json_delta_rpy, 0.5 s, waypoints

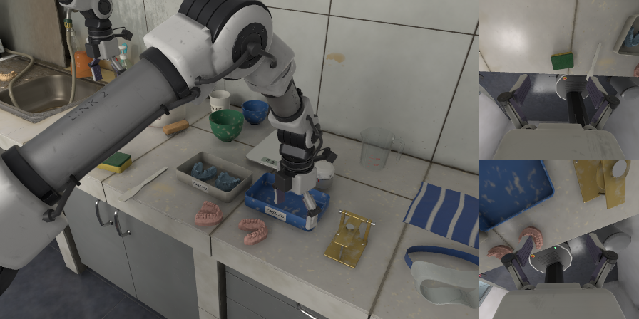R 617 -390 104, 3 -4 -100, -38 -93 2, 92. L 680 247 248, 0 0 -100, 0 -100 0, 96. Camera 13 -633 676, 70 45 -55, 54 -84 0

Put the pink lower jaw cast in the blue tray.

{"right": {"position": {"x": -21.8, "y": 104.6, "z": -36.7}, "rotation": {"roll": 0.1, "pitch": -2.6, "yaw": -19.5}}, "left": {"position": {"x": -0.1, "y": 1.2, "z": -0.1}}}
